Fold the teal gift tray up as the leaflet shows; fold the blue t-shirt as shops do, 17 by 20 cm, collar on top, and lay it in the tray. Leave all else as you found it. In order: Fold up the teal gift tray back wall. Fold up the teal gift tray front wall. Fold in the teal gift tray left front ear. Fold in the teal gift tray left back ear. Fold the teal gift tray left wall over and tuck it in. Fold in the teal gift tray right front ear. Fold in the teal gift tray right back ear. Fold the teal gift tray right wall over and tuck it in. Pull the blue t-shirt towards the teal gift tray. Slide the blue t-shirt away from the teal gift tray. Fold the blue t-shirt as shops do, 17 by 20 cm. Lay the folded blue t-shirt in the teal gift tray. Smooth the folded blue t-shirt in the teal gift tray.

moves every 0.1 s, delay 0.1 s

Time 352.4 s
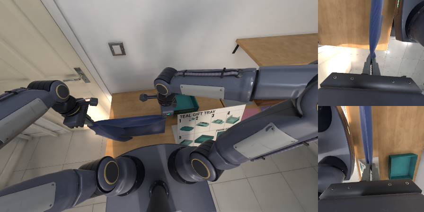C558 R508624313500600500487500599005e569532276 L420623302500600499513499401004e423533231 E492558

R497518522 L496519524
R498519524 L496519525
R497519524 L497519525
R498519525 L498519525
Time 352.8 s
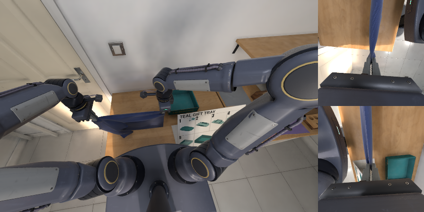C558 R506633324500600500487500599005e563533286 L419632314500600499513499401004e419533246 E492558

R498520526 L498520526
R498522526 L498522526
R498526527 L498525526
R497527525 L497527525
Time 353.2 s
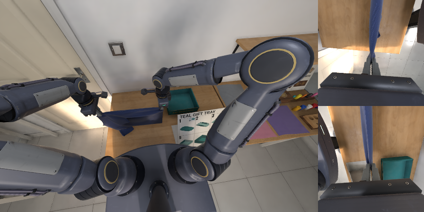C558 R505642335500600500487500599005e557537298 L418641324500600499513499401004e415536262 E492558

R496526524 L495527525
R496524524 L495526526
R496524524 L497525527
R496525525 L497526526
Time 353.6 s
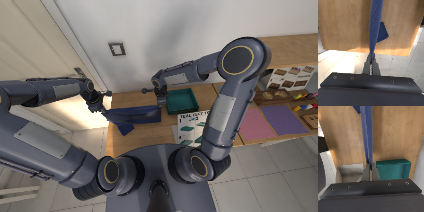C558 R504653345500600500487500599005e552544309 L416653336500600499513499401004e413542278 E492558

R497526525 L496526525
R496526527 L496526525
R496526527 L496526525
R497525525 L496524524
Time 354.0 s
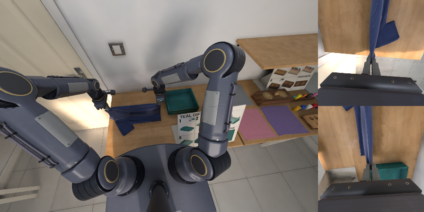C558 R502664357500600500487500599005e547553319 L414664346500600499513499401004e411551291 E492558

R498524522 L497521522
R499524521 L498521521
R499523521 L499522521
R498523521 L498522521
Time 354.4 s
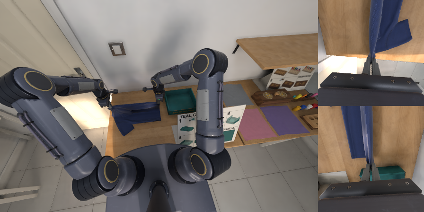C558 R501674366500600500487500599005e543562327 L413674356500600500513500401004e411559301 E492558

R498523522 L498523520
R498523521 L498523520
R498523520 L497523520
R498523519 L497521520
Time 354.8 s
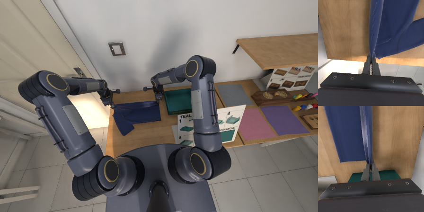C558 R500685375500600500487500599005e540573333 L412684365500600499513499401004e411570309 E492558

R498523518 L498520519
R499520517 L499517517
R500517516 L499515515
R499515515 L499513514
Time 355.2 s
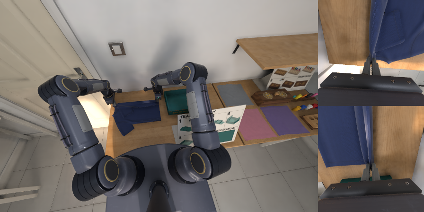C558 R500693383500600500487500599005e538583337 L411692372500600499513499401004e411580315 E492558

R498514514 L499513514
R499511512 L499512511
R500508508 L499509507
R500504504 L500504503
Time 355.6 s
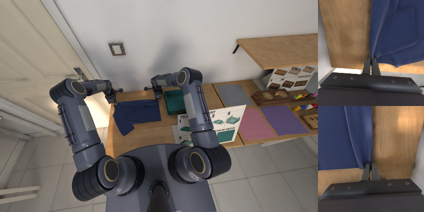C558 R499699388500600500487500599005e537590339 L411697377500600500513500401004e412587318 E492558

L500501501
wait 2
R501500499
R501500499500500500509 L501499499500500500515
R501499501 L501499501500500501510
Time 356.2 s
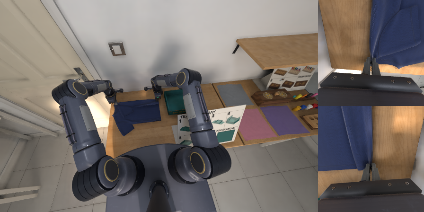C558 R499699388500600500487500599005e536591340 L411698378500600500513500401004e412588318 E492558

R500497504500500500521 L500499504501500501522
R500497506 L500499506
R499496506500500500527 L500498506500500500526
R499493505 L500495505
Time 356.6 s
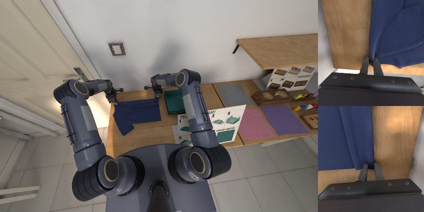C558 R499698391500600500487500599032e536592340 L410698380499600500513500401014e413589319 E492558

R499487503500500500504 L500491503500500500522
R500478501 L500481501
R499471500 L501474499
R500479499 L501480499
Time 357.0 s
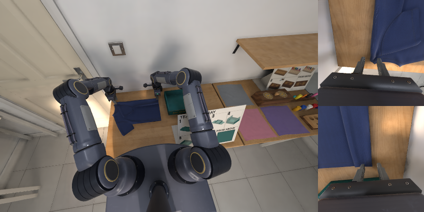C558 R498690392500600500487500599036e537588339 L410691381499600500513500401036e413585318 E492558

R500491499 L501492499
hold
hold
R503494485500500500504 L507492484500500500505
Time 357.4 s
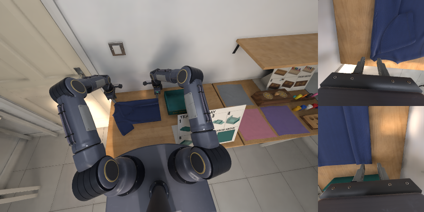C558 R498688392500600500487500599036e537587338 L410689381499600500513500401036e413584317 E492558

R505489470 L514485470500500500503
R507485464 L517481465
R507485464 L516484465500500500504e505469485
R505486464 L515486466e506471485
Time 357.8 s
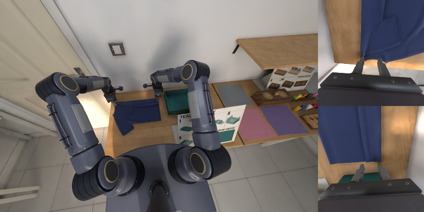C558 R500683377500600500487500599040e540574334 L417683367499600501513501401039e414571311 E492558

R503487464 L515487465
R503494463 L517493459
R504502463 L517501454
R503506463 L517506453
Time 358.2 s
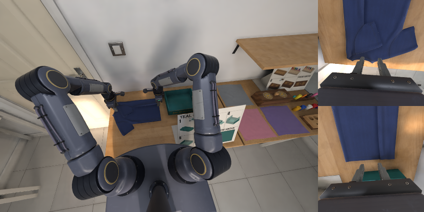C558 R501681364500600500487500599040e541565329 L423681352499600501513501401040e416560304 E492558

R503506464 L517507452
R505506464 L518508451
R508506465 L518508452
R507506465 L518509453
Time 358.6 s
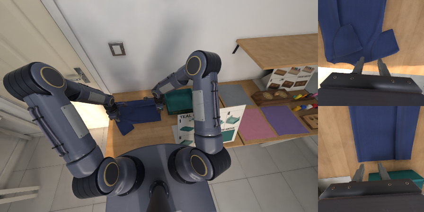C558 R503684350500600500487500599040e539560325 L429685332499600500513501401040e421554301 E492558

R505506467 L517509457
R502504478 L511506471
hold
hold
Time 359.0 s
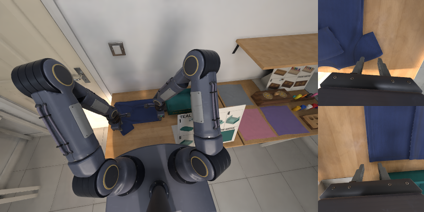C558 R504686341500600500487500599040e536558323 L433687320499600500513501401040e427553302 E492558

hold
hold
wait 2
L500500500
hold
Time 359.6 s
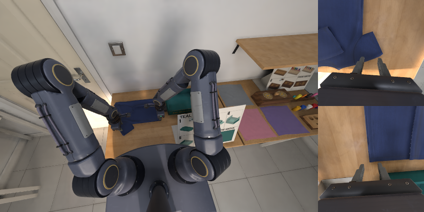C558 R504686341500600500487500599040e536558323 L433687321499600500513500401040e426553302 E492558

hold
hold
R500511501500500500495 L502509493500500500495
R500522503501500500490 L504518487500500500490
R500528505 L504523485
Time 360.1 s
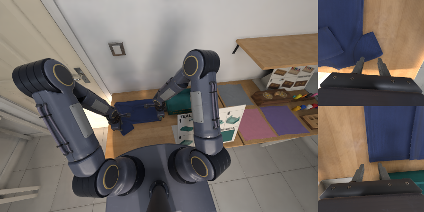C558 R503689341500600500487500599038e534561325 L434690319500600500513500401040e429555306 E492558

R499526505 L503522487
R499521503 L502518491
R500515501 L502513495
R500507500 L501507498
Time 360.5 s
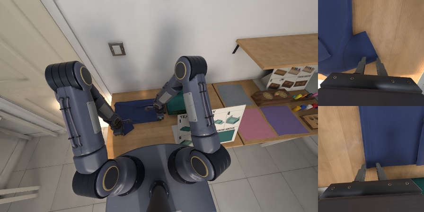C558 R503699343500600500487500599030e529569329 L435699314500600500513500401030e435562313 E492558

hold
hold
hold
R502501499 L500501500500501499500
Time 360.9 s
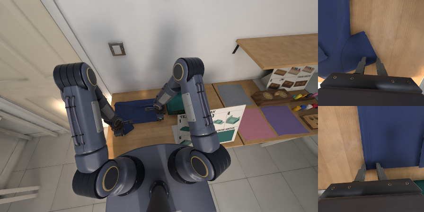C558 R503700343500600500487500599030e529569329 L435700315500600500513500401030e436563314 E492558

R503502499 L500504500
R502504499 L501506500
R501504499 L501506500
R501503500
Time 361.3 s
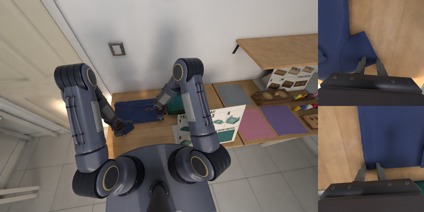C558 R503702343500600500487500599030e529570330 L435702315500600500512500401030e435565315 E492558

R501502499499500500500
hold
hold
R501502499500500500495 L501502500500500500496
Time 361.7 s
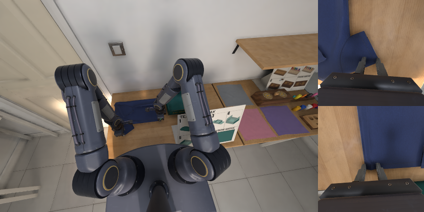C558 R503702344500600500487500599030e529570330 L435702315500600500512500401030e434565315 E492558

R501502500
L500502501
hold
hold
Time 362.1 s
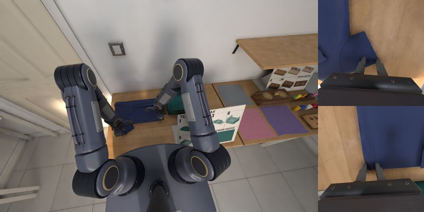C558 R503702344500600500487500599025e529570330 L435702316501600500512500401026e434565315 E492558

hold
R501502499499500500496 L501502499500500500495
R501502500 L500502500
R501502500500500500496 L500502501500500500496
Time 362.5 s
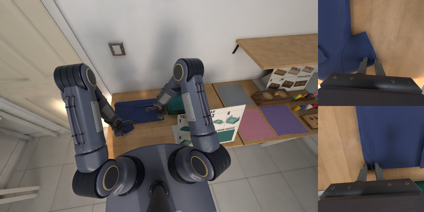C558 R503702344500600500487500599021e530570330 L435702316501600500512500401022e434565315 E492558

R501502501 L500502502
R501502501500500500495 L500502502500500500496
R501502502 L500502503
R500502502499500500496 L500502502500500500496
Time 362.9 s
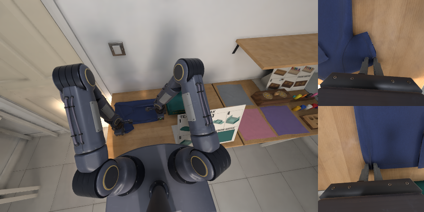C558 R503702345500600500487500599013e530571331 L435702317501600500512500401014e433565315 E492558

R500502503 L500502502
R500502502500500500497 L500502502500500501497
R500502502 L500502503
R500502502 L500502503500500500495
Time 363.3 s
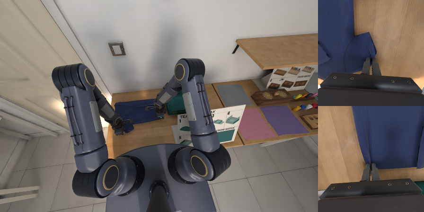C558 R503702346500600500487500599004e531571331 L435702318500600499512499401006e433565315 E492558

R500503502500500500495 L500502503
hold
R500503501 L500502501
L500502501
hold
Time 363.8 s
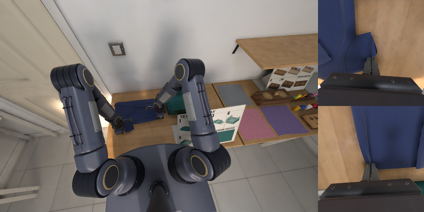C558 R503702347500600500487500599002e531571332 L435702318500600499512499401002e432565315 E492558

hold
hold
R500499500 L500493501
R500496500 L500483503
R500493500 L499475504
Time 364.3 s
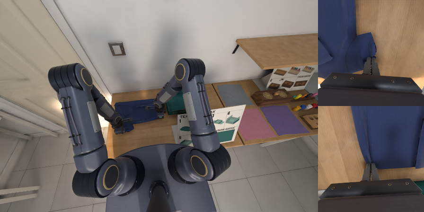C558 R503701347500600500487500599002e532571331 L435698319500600500512499401002e430562312 E492558

R500491500 L498471505
R500491501 L498472509
R500492502 L499473514
R500492504 L499474519
